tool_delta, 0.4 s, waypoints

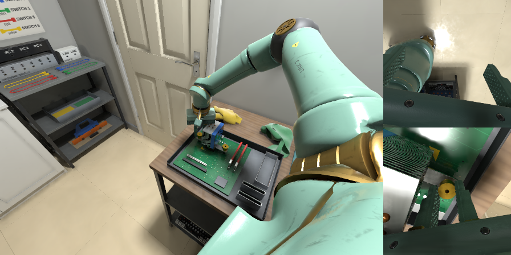R 36 501 501, 0 100 0, -100 0 -6, 22. L -487 349 -322, 0 100 0, -69 -1 73, 110. Base. Head -43 43. Camera 566, 0 68 73, 100 0 0

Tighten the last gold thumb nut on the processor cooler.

R500500500500500602478 L500500500 B500500500
